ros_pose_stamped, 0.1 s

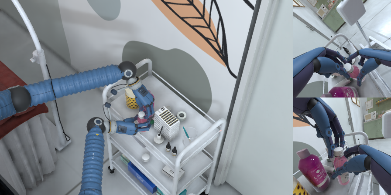R 878 29 798, 89 6 -46, 14 -98 14, 49, tips 14 12 145, 23 75 143, 7 77 143, -9 36 58. L 877 19 861, 1 -1 -100, -10 100 -1, 16, tips 8 -23 145, 26 -63 144, 6 -47 139, -9 -36 58. Camera -32 -867 2623, 44 42 -79, 70 -72 1
right_pose: {position: {x: 0.8783, y: 0.0287, z: 0.7976}, orientation: {x: 0.849, y: 0.096, z: 0.520, w: 0.024}}
right_gripper: {position: 0.0493}
right_thumb: {thumb_x: 0.0140, thumb_y: 0.0117, thumb_z: 0.1454}
right_index: {index_x: 0.0235, index_y: 0.0749, index_z: 0.1426}
right_middle: {middle_x: 0.0068, middle_y: 0.0770, middle_z: 0.1428}
right_ring: {ring_x: -0.0088, ring_y: 0.0361, ring_z: 0.0580}
left_pose: {position: {x: 0.8769, y: 0.0191, z: 0.8607}, orientation: {x: -0.048, y: 0.999, z: -0.003, w: 0.003}}
left_gripper: {position: 0.0164}
left_thumb: {thumb_x: 0.0083, thumb_y: -0.0234, thumb_z: 0.1449}
left_index: {index_x: 0.0256, index_y: -0.0629, index_z: 0.1441}
left_middle: {middle_x: 0.0057, middle_y: -0.0468, middle_z: 0.1392}
left_ring: {ring_x: -0.0087, ring_y: -0.0358, ring_z: 0.0578}

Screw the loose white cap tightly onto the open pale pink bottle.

right_pose: {position: {x: 0.8810, y: 0.0282, z: 0.7953}, orientation: {x: 0.849, y: 0.097, z: 0.518, w: 0.021}}
right_gripper: {position: 0.0342}
right_thumb: {thumb_x: 0.0162, thumb_y: 0.0358, thumb_z: 0.1456}
right_index: {index_x: 0.0215, index_y: 0.0606, index_z: 0.1394}
right_middle: {middle_x: 0.0064, middle_y: 0.0599, middle_z: 0.1383}
right_ring: {ring_x: -0.0087, ring_y: 0.0362, ring_z: 0.0580}
left_pose: {position: {x: 0.8756, y: 0.0200, z: 0.8582}, orientation: {x: -0.047, y: 0.999, z: -0.001, w: 0.001}}
left_gripper: {position: 0.0218}
left_thumb: {thumb_x: 0.0086, thumb_y: -0.0213, thumb_z: 0.1450}
left_index: {index_x: 0.0246, index_y: -0.0629, index_z: 0.1431}
left_middle: {middle_x: 0.0057, middle_y: -0.0538, middle_z: 0.1412}
